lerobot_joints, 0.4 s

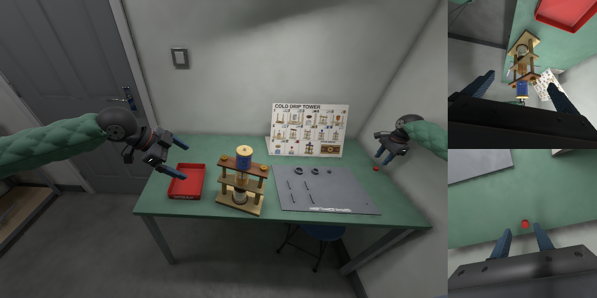R joints 37 73 -38 68 78 -85 89, 690 -889 84, 1 0 -100, 99 -17 1, 46. L joints 76 58 -74 136 91 -57 -19, 559 69 305, 10 -65 -75, 99 -3 16, 110. Torso joints 676. Base. Camera 146 -14 686, 76 -9 -64, -12 -99 0
{"right_j1.pos": 37.4, "right_j2.pos": 73.5, "right_j3.pos": -37.8, "right_j4.pos": 68.2, "right_j5.pos": 77.7, "right_j6.pos": -85.0, "right_j7.pos": 88.6, "right_grip.pos": 42, "left_j1.pos": 75.7, "left_j2.pos": 57.8, "left_j3.pos": -74.1, "left_j4.pos": 135.9, "left_j5.pos": 90.8, "left_j6.pos": -56.7, "left_j7.pos": -19.3, "left_grip.pos": 100, "t1.pos": 676.5, "forward.pos": 0.0, "left.pos": 0.0, "turn_left.pos": 0.0}

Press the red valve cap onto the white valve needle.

{"right_j1.pos": 37.2, "right_j2.pos": 73.2, "right_j3.pos": -37.9, "right_j4.pos": 67.8, "right_j5.pos": 77.5, "right_j6.pos": -84.7, "right_j7.pos": 88.3, "right_grip.pos": 42, "left_j1.pos": 75.7, "left_j2.pos": 57.7, "left_j3.pos": -74.1, "left_j4.pos": 135.8, "left_j5.pos": 90.8, "left_j6.pos": -56.7, "left_j7.pos": -19.3, "left_grip.pos": 100, "t1.pos": 676.5, "forward.pos": 0.0, "left.pos": 0.0, "turn_left.pos": 0.0}
